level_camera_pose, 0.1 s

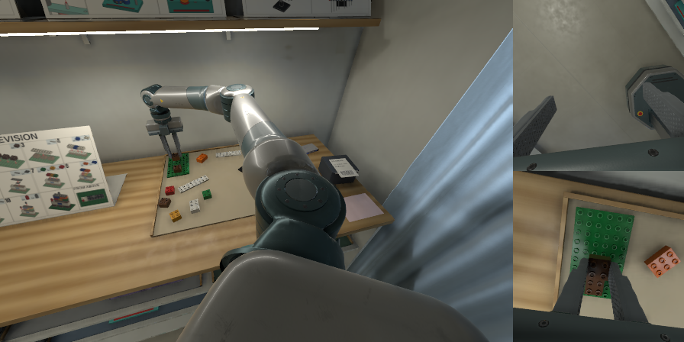R -368 506 687, 0 100 -1, 96 0 28, 30. L -567 154 -418, 0 100 0, 30 0 95, 128. Base. Head -72 41. Camera 578, 0 66 75, 100 0 0
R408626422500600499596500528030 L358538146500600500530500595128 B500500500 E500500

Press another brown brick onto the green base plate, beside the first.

R408627422500600499596500528000
